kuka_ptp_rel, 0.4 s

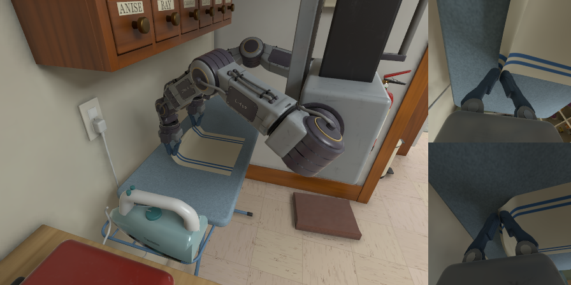R joints 108 8 43 59 58 -37 48, 501 -176 927, 0 0 -100, -99 -11 0, 1. L joints 118 -15 19 68 16 -48 -74, 477 55 926, 0 0 -100, -99 -10 0, 1. Torso joints 495. Base. Camera 54 636 1412, 34 -77 -54, -91 -41 0

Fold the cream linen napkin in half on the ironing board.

R: PTP_REL {A1 4.18, A2 4.56, A3 3.10, A4 9.48, A5 1.99, A6 3.49, A7 2.21}
R: GRIP(0.0)
L: PTP_REL {A1 5.56, A2 1.00, A3 2.67, A4 7.36, A5 0.39, A6 1.73, A7 1.53}
L: GRIP(0.0)
